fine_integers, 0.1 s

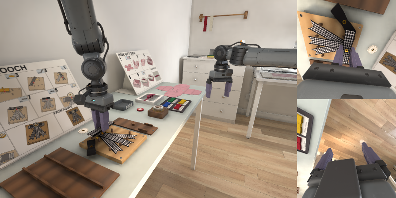R 463 12 74, 0 0 -100, 0 -100 0, 94. L 282 578 52, 0 0 -100, 63 78 0, 23. Base. Camera -258 500 344, 93 -16 -34, -17 -98 -1
46321,1190,7426,31415,0,0,9400,28156,57794,5195,-10408,-29623,-56,2268,0,0,0

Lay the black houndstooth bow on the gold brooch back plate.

46321,1188,7429,31414,0,-1,9400,28156,57795,4995,-10410,-29622,-53,1680,5,-6,-2
